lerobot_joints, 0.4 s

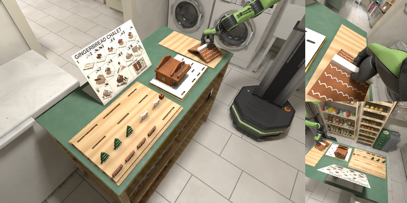R joints 15 38 83 -102 91, 440 -526 75, 0 0 -100, -22 -98 0, 17, tips 15 31 124, 24 63 125, 6 63 125, -10 41 58. Torso joints 806. Base. Camera 1500 -125 836, -48 -39 -78, -62 78 -1
{"j1.pos": 14.8, "j2.pos": 38.4, "j3.pos": 82.8, "j4.pos": -102.2, "j5.pos": 91.0, "grip.pos": 17, "thumb_x.pos": 15.2, "thumb_y.pos": 31.1, "thumb_z.pos": 124.1, "index_x.pos": 23.6, "index_y.pos": 62.6, "index_z.pos": 125.1, "middle_x.pos": 6.5, "middle_y.pos": 62.8, "middle_z.pos": 125.1, "ring_x.pos": -10.1, "ring_y.pos": 41.0, "ring_z.pos": 57.9, "t1.pos": 806.1, "forward.pos": 0.0, "left.pos": 0.0, "turn_left.pos": 0.0}

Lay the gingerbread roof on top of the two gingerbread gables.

{"j1.pos": 14.7, "j2.pos": 38.5, "j3.pos": 83.2, "j4.pos": -102.5, "j5.pos": 91.1, "grip.pos": 2, "thumb_x.pos": 16.7, "thumb_y.pos": 47.3, "thumb_z.pos": 119.2, "index_x.pos": 22.5, "index_y.pos": 54.8, "index_z.pos": 122.6, "middle_x.pos": 5.6, "middle_y.pos": 54.8, "middle_z.pos": 121.4, "ring_x.pos": -10.1, "ring_y.pos": 42.0, "ring_z.pos": 55.9, "t1.pos": 853.2, "forward.pos": -0.1, "left.pos": 0.0, "turn_left.pos": 0.0}
